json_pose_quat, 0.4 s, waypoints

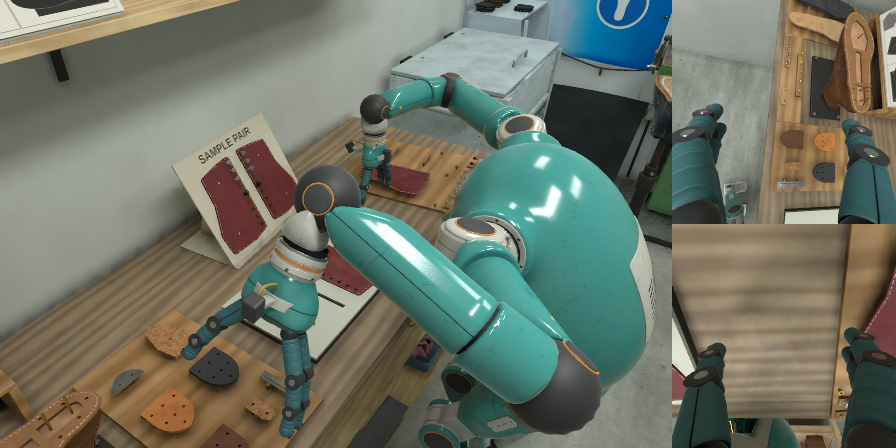R 422 -170 893, -3 0 -100, -4 -100 0, 126, tips 0 -76 146, 12 74 147, -12 74 147. L 244 625 1129, 20 54 -82, 98 -7 19, 126, tips 0 75 145, 12 -74 147, -12 -74 147. Base. Camera -17 894 1611, 37 -72 -58, -89 -46 0
{"right": {"position": [0.422, -0.170, 0.893], "rotation": [0.000, -1.000, 0.022, 0.017], "gripper": 0.126, "thumb": [0.000, -0.076, 0.146], "index": [0.012, 0.074, 0.147], "middle": [-0.012, 0.074, 0.147]}, "left": {"position": [0.244, 0.625, 1.129], "rotation": [0.128, -0.679, -0.670, -0.271], "gripper": 0.126, "thumb": [0.000, 0.075, 0.145], "index": [0.012, -0.074, 0.147], "middle": [-0.012, -0.074, 0.147]}, "base": [0.000, 0.000, 0.000]}

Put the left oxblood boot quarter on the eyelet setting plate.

{"right": {"position": [0.436, -0.330, 0.893], "rotation": [0.000, -0.998, 0.062, 0.005], "thumb": [0.000, -0.075, 0.146], "middle": [-0.012, 0.074, 0.146]}, "left": {"rotation": [0.129, -0.679, -0.670, -0.271]}}
